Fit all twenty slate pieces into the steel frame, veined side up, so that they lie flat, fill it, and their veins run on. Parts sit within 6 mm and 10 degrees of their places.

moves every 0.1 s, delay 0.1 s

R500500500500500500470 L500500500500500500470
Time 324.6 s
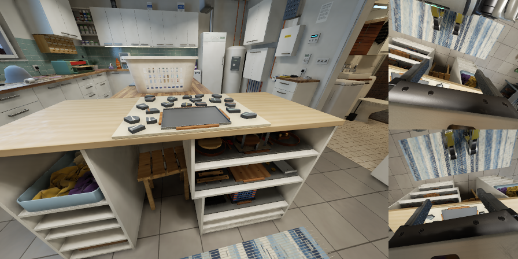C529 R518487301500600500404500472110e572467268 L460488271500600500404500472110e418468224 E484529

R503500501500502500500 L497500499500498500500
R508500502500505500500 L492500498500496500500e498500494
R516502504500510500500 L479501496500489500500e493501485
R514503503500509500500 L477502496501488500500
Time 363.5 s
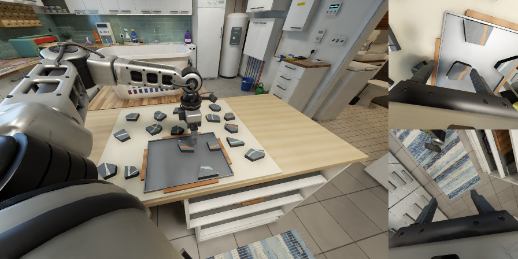C540 R606576226500600500514500599080e608531154 L500587350500600500537500407085e432519333 E538540

L535501552500447500500e549495513
L534502552500447500500e550499510
L534503550501448500500
L532505548501451500500
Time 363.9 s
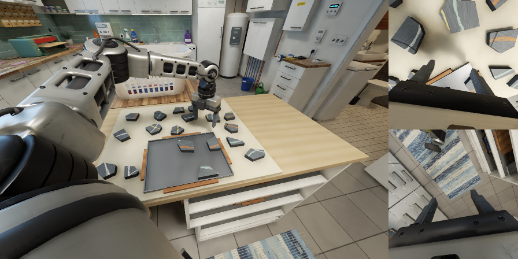C540 R606576226500600500514500599080e608531154 L514587372500600499592500460085e453519337 E538540

L527506541501458499500
L522506533501467499500
L514504521501479500500
L507503511501489500500
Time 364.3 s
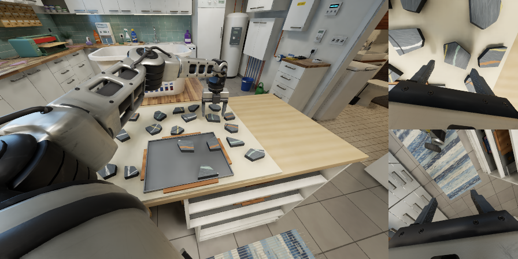C540 R606576226500600500514500599080e608531154 L524590386500600499600500509085e472524337 E538540

hold
L500501502501499500500
hold
L500500500500500500500
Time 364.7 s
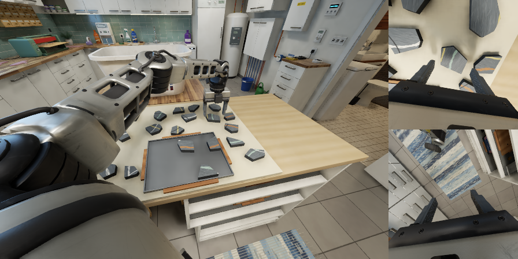C540 R606576226500600500514500599080e608531154 L524590387500600500599500513085e474525337 E538540

hold
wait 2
L500505500
L499509499500500501500
L499512499
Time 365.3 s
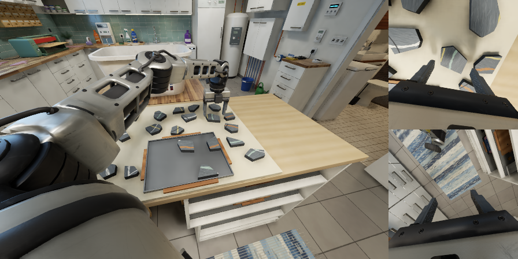C540 R606576226500600500514500599080e608531154 L524591387500600500599500513085e474525337 E538540

L500512499500500500494
L500510500
L500506500
hold
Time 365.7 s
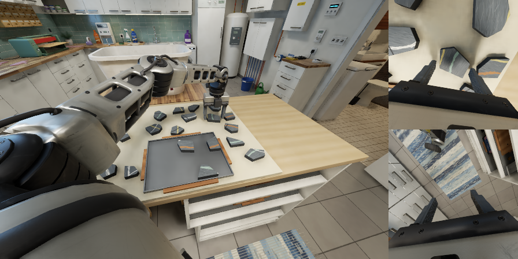C540 R606576226500600500514500599080e608531154 L524595387500600500599500513079e474527337 E538540

hold
L500500500500500500496
hold
L500500501500500500480
